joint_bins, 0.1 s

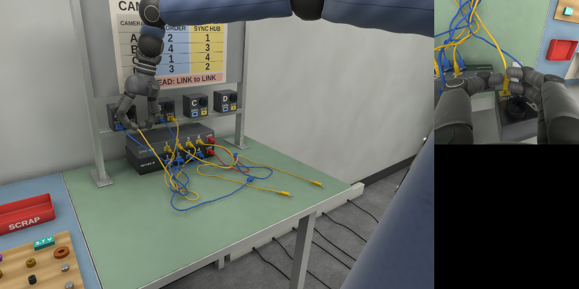R joints 98 11 -102 68 -69 19 58, 934 94 993, 1 27 -96, -3 96 27, 4, tips 0 -16 158, 15 8 160, -15 13 160. Torso joints 705. Base. Camera 63 336 1296, 78 -50 -38, -53 -85 2

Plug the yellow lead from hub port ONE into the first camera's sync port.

128 128 128 127 128 128 128 0 128 129 128 128 127 128 128 128 128 128 128 128 128
